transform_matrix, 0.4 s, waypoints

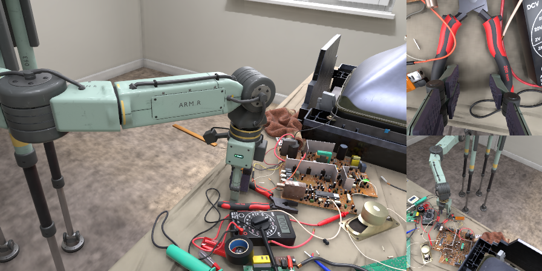R 409 661 20, 0 0 -100, 86 -52 0, 41. Camera 909 444 479, -83 22 -51, 22 97 5
matrix: 0.517 0.856 -0.001 0.409 0.856 -0.517 0.001 0.661 0.000 -0.002 -1.000 0.020; gripper: 0.041

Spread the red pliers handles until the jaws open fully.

matrix: 0.478 0.879 -0.002 0.411 0.879 -0.478 0.001 0.660 0.000 -0.002 -1.000 0.020; gripper: 0.054
